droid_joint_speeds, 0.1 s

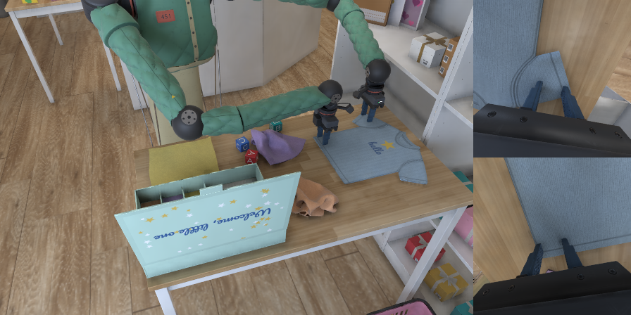R joints 58 -10 -83 77 -124 94 3, 610 391 15, 0 -1 -100, 99 -16 0, 38. L joints -3 73 -12 107 69 -81 -79, 577 631 15, -1 0 -100, -99 16 1, 38. Torso joints 756. Base. Camera 1492 -335 962, -67 28 -68, 42 91 -4

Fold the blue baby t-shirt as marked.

[0.00, 0.00, 0.00, 0.00, 0.00, 0.00, 0.00, 0.65, 0.00, -0.02, -0.01, -0.02, -0.01, 0.01, -0.01, 0.66, 0.000, 0.000, 0.000, 0.00]
